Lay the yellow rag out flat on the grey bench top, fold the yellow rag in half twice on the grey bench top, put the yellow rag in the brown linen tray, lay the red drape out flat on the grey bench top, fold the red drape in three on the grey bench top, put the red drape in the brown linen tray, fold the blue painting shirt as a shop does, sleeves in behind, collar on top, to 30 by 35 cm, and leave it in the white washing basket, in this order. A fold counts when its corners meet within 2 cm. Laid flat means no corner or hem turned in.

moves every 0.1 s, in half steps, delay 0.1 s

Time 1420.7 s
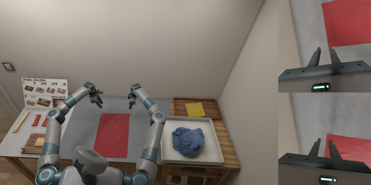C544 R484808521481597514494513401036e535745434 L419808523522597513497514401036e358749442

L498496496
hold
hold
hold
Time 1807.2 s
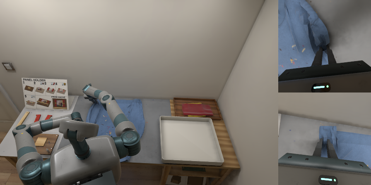C544 R397832554506595531600495495010e449743473 L395833455511599500401511505013e316753413

R511506497 L508506497
R514506496 L510506498499500499497
R514506496500500500497 L510506498
hold
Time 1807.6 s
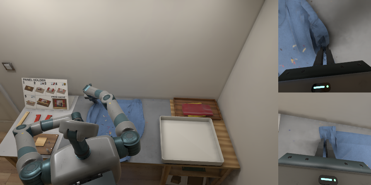C544 R398832554506595531600495495006e451742474 L395833455511599500401511505011e316753413

R508506497500500500503
hold
hold
R507506495
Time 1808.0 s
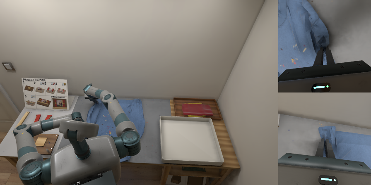C544 R398832554506595531600495495008e451742474 L396833455511599500401511505011e316753413

hold
hold
hold
R507506495499500499495 L503506497500500500494
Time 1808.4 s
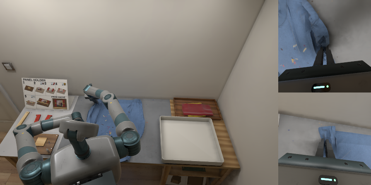C544 R398832554506595531600495495008e452742475 L396833455511599500401511505011e316753413

L503506497500500500494
L503506497
hold
hold
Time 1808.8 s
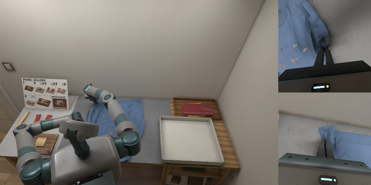C544 R398832554506595531600495495005e451742474 L396833455511599500401511505009e316753413

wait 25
R506502497500500503500 L503502497499498504500
R506498497500500506500 L503498497499498507500
R506490497500498508500 L506492497499498513500
R508482497499498513500 L507486495499500518500
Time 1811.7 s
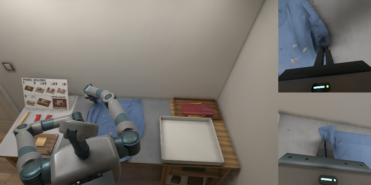C544 R398832554504595531600497495005e454742476 L396832455508600500400508504008e318752414

R511474497501498514500 L510478495501500523500
R511470497499498516500 L510472495500500524500
R511466497501498517500 L511468497501500523500
R514466496499498518500 L511466497501500523500
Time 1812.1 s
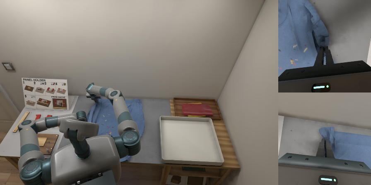C544 R400829554498595531600504496005e462739479 L397829455497600500400497504008e322749419

R518466498501496517500 L514468496501500520500
R520464499499496516500 L518468495501500517500
R523468499501498514500 L520472493499500516500
R525470499501498514500 L521474495501500514500
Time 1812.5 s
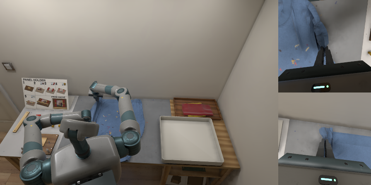C544 R403823554488594531599514498005e476734483 L400824454486599500401486504008e331744425

R530476497501498514500 L522478496501500514500
R532476497501498514500 L524480495501500514500
R532480497499498516500 L527482494499500516500
R532484497501498514500 L527484497501500514500
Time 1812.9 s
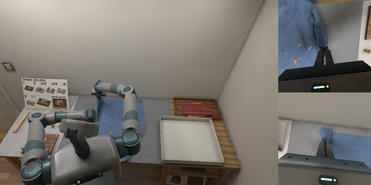C544 R407820554481593532598520499005e485733484 L403821454479598501402479504008e336742429

R527490497501498511500 L521490498501500511500
R520494496500498508500 L517494496500500508500
R510496498
R503496497
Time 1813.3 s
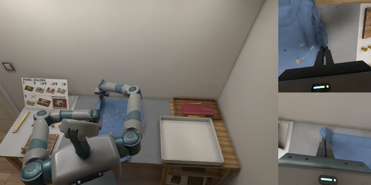C544 R412818554475591532596527500005e494732484 L407819454473596501404473504008e344741432

hold
hold
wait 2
R499498499
hold
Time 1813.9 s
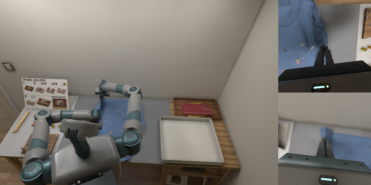C544 R412818554474591531596527500005e495733484 L407819454472596501404472504008e345741433

hold
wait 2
R504496496501500501500 L503498497500500503500
R510496495502500504500 L507498495502500504500
R517498496502498510500 L514500494502500507500
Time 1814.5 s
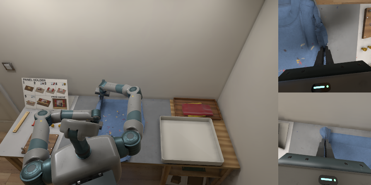C544 R412818554474591532596527500005e496733484 L407819454472596501404472504008e346741433

R524498497502498513500 L521500495503500511500e545486516
R525500496501496514500 L524502495502500515500e556478521
R530500497502498515500 L525504496502500515500e563474522
R527506494502498515500 L524508497501500514500
